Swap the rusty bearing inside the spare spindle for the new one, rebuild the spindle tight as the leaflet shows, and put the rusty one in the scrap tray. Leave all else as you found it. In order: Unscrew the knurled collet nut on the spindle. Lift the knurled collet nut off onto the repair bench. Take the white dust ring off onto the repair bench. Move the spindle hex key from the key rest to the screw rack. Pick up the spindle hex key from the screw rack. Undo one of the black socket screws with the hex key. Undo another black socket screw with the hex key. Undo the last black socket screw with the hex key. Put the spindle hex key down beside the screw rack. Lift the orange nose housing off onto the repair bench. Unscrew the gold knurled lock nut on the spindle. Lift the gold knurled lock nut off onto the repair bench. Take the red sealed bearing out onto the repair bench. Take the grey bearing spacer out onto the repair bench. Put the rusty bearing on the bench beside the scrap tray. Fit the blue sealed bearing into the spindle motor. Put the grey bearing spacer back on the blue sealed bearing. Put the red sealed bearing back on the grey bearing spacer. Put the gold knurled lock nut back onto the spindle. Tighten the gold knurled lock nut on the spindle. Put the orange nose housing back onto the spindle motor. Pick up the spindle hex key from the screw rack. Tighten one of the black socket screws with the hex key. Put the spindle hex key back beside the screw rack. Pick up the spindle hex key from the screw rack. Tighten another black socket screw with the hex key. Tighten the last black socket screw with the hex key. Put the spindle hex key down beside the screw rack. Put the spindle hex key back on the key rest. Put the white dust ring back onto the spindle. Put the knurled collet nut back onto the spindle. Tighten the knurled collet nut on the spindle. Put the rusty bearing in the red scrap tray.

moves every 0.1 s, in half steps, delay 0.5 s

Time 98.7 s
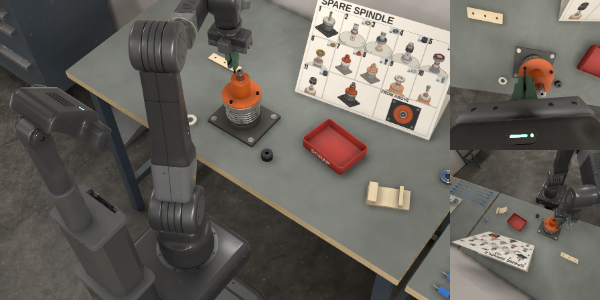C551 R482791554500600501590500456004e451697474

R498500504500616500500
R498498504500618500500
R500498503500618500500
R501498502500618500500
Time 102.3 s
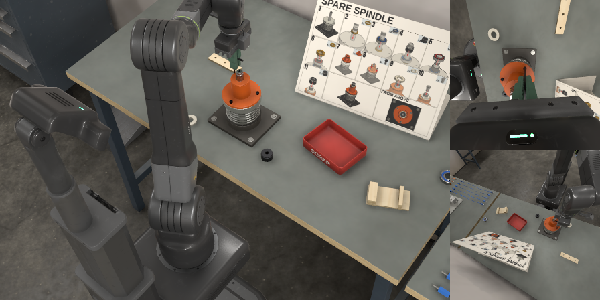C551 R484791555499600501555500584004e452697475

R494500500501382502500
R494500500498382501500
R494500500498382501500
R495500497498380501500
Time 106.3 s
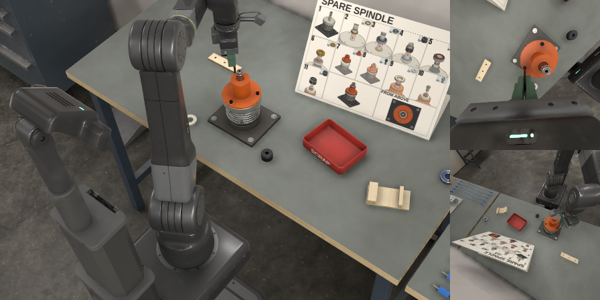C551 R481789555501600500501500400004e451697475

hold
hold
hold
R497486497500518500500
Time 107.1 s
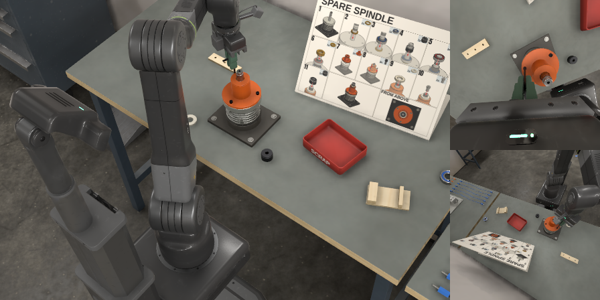C551 R481791555501600500547500412004e451697475

R483488489500600500500
R483492486500600500500
R483494486500600500500
R486494486500600500500
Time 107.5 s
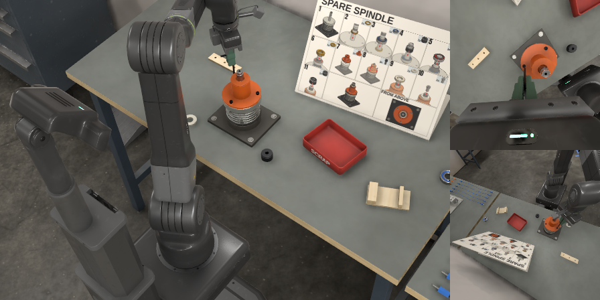C551 R480787554501600500519500402004e450697472

R490496485500600500500
R493496482500600500500
R493498482500600500500
R494498481500600500500
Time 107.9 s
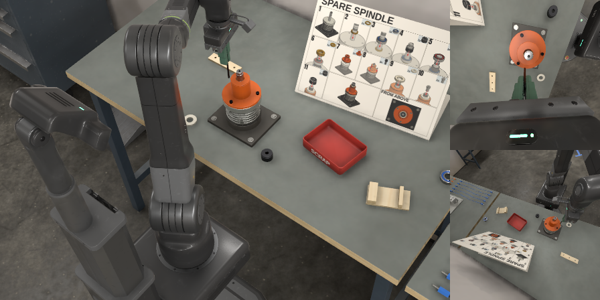C551 R477784552501600499457500410004e449696469

R497500481500600500500
R502500480500600500500
R503500482500600500500
R504502481500600500500
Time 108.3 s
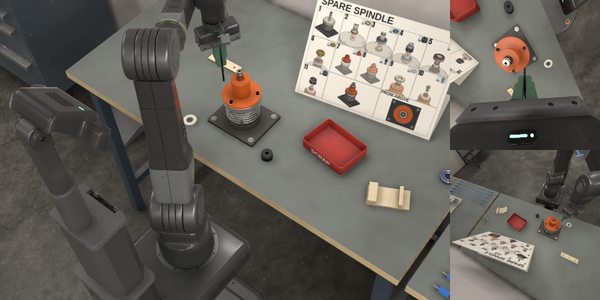C551 R474783549500600499404500472004e448695466

R506502479500600500500
R507502481500600500500
R509502482500600500500
R510504484500600500500
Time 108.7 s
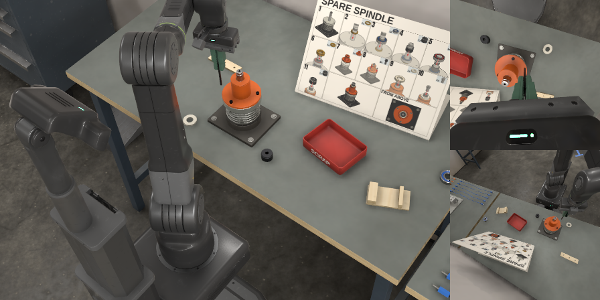C551 R473783546500600499407500536004e448695463

R510504484502600499500
R511506483502600499500
R510508481500600500500
R511510483500600500500
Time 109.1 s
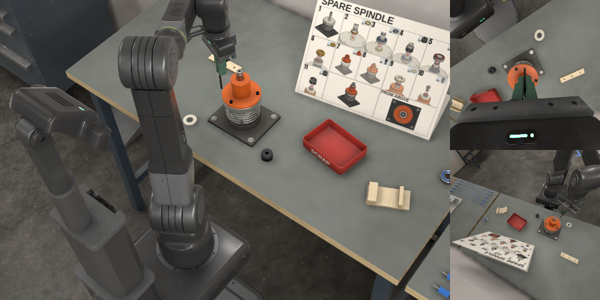C551 R475784542499600499465500594004e448694459

R513514484500596500500
R510520487500580500500
R505522490500560500500
R502516496500534500500
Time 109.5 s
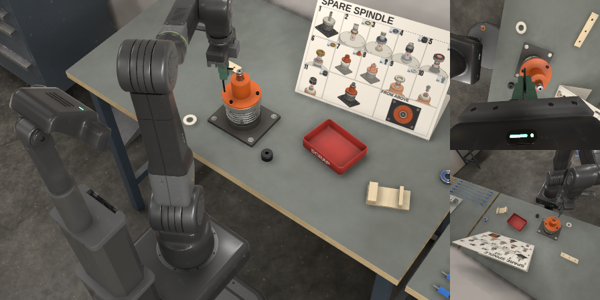C551 R477785538499600501538500593004e448694456

hold
hold
hold
R502506499
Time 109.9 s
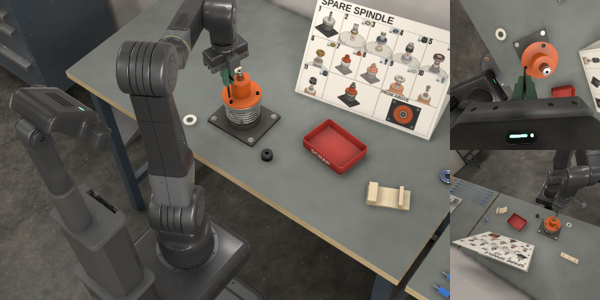C551 R479788535499600501588500548004e448694455

R502512499499492498500
R503510500499454498500
R503504500500412500500
R504502502500392500500
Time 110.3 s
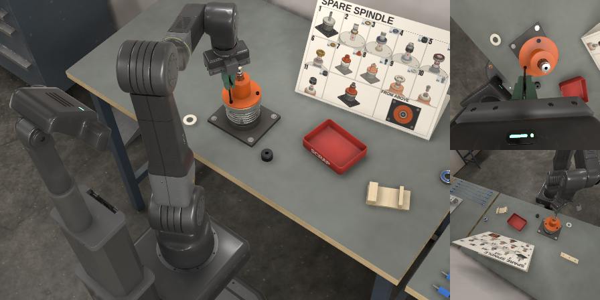C551 R479790534499600501594500534004e448694456

R503502503500386500500
R503500503500386500500
R501500504500386500500
R500500503500388500500
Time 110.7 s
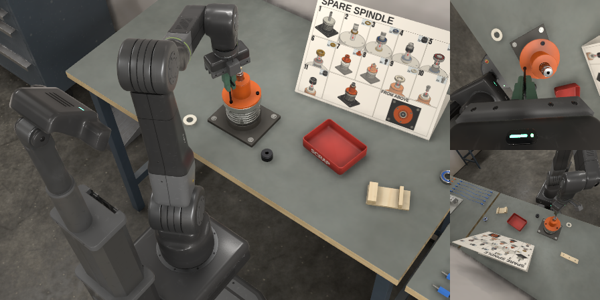C551 R480792535500600501584500555004e448694457

R498500504500388500500
R497500503500386500500
R497500503500386500500
R496500501500386500500
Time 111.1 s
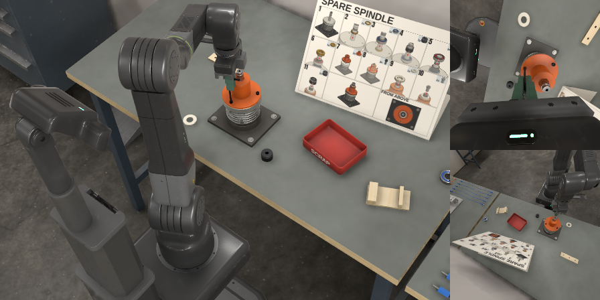C551 R480792536499600501515500599004e448694458

R496500501498388501500
R494500500498388501500
R494500500500386500500
R495500497500386500500
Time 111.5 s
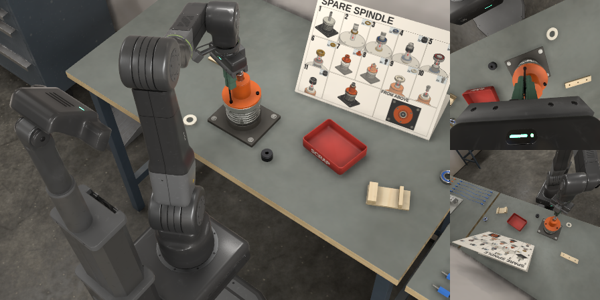C551 R480792537500600500436500577004e448694459

R495500497498388501500
R496500495498388501500
R498500494500386500500
R496500493500386500500
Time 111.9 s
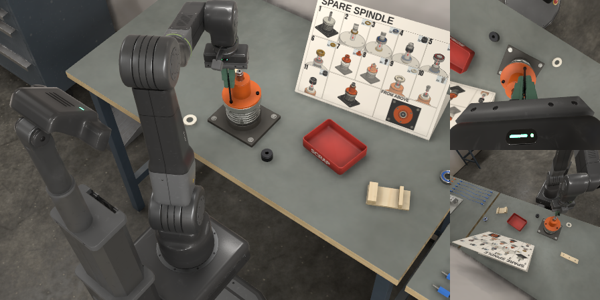C551 R479792537500600499400500504004e448694460

R498500494500386500500
R499500493498388501500
R500500494498388501500
R502500493500386500500
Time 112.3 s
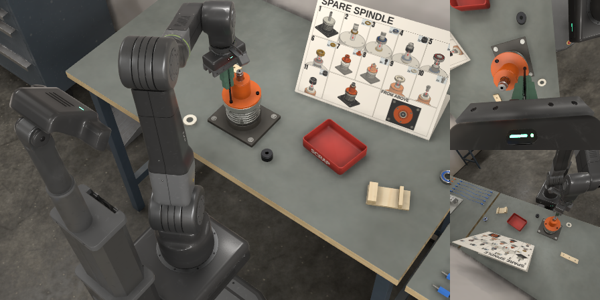C551 R478792537500600499431500428004e448694459

R502500493500386500500
R503500495500388500500
R503500495499394498500
R503500497499434498500
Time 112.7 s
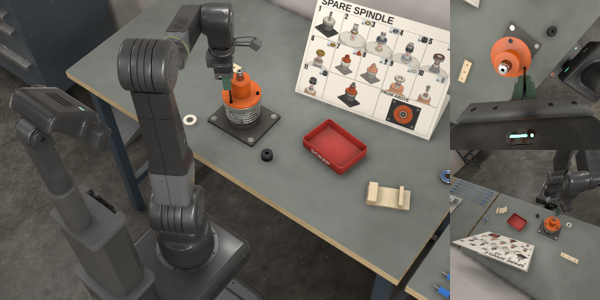C551 R478792536501600500498500400004e448694458

R502500499500476500500
hold
hold
hold
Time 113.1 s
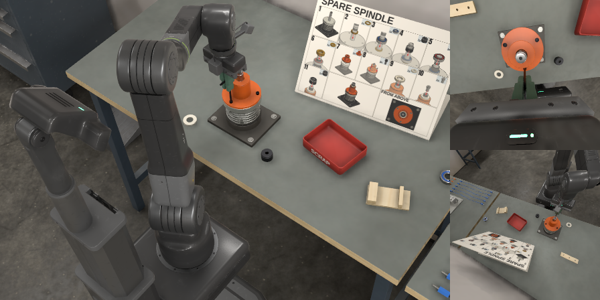C551 R478792535501600501573500432004e448694456

hold
hold
R502502499
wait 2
R502494499
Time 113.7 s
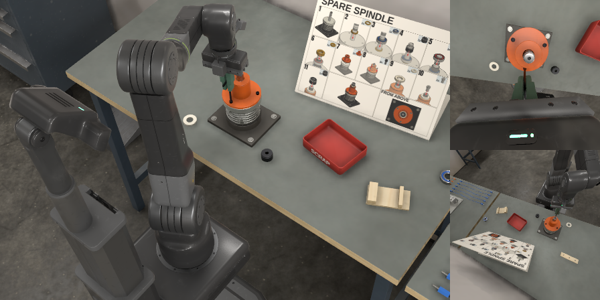C551 R478792535500600501590500456004e448694456

R500488500499508498500
R498488501500548500500
R497494503500592500500
R497498503500614500500
R497500503500618500500
R500500503500618500500
R501500504500618500500
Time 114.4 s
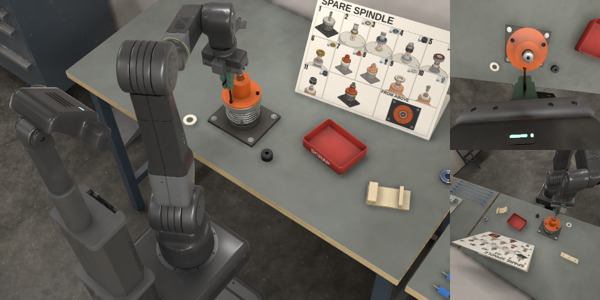C551 R478790535501600500587499450004e448694456

R501498504500618500500
R501498504500618500500
R503500503500618500500
R504500502500620500500
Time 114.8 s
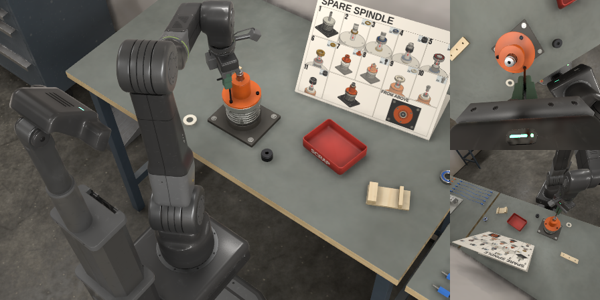C551 R478790535501600500521500402004e448694456

R504500502500620500500
R504500499500618500500
R504498499500618500500
R506498498500618500500
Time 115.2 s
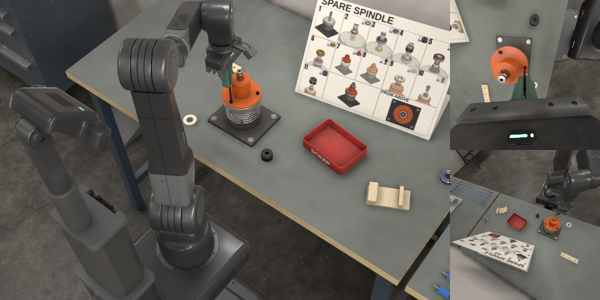C551 R478790537500600499439500421004e448694458

R506500498500618500500
R505500496500618500500
R503500495500620500500
R503498495500620500500
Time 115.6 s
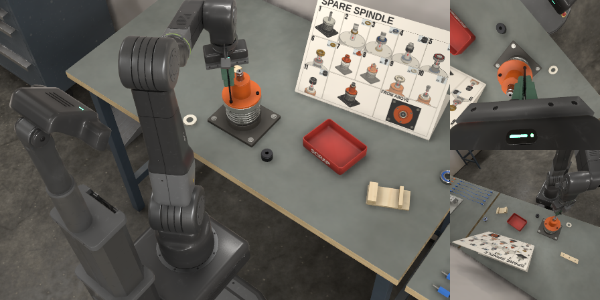C551 R479790537500600499401500487004e448694459

R502498496500618500500
R500498494502618499500
R499500493502618499500
R498500491500618500500
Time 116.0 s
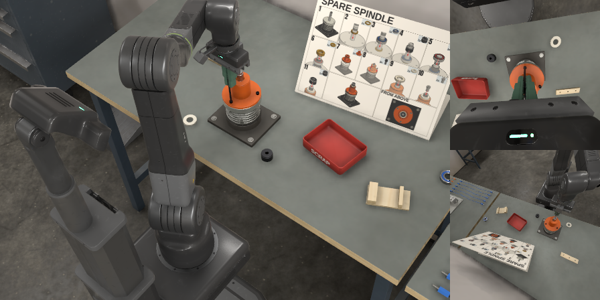C551 R480790537499600499435500576004e448694459

R498500494500618500500
R497498497500610500500
R497498497500570500500
R499500498500526500500
